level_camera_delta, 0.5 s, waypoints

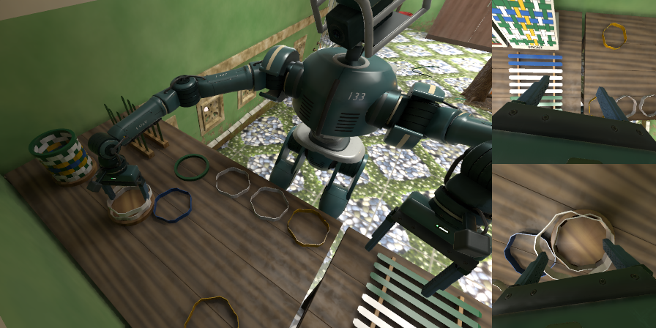R -375 651 447, 1 99 -10, -100 1 3, 104. L 272 413 146, -29 92 -26, -66 0 75, 90. Base. Camera 732, 1 74 68, 100 -2 0

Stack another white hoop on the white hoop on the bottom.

R483515507500502502503 L500500500 B500500500
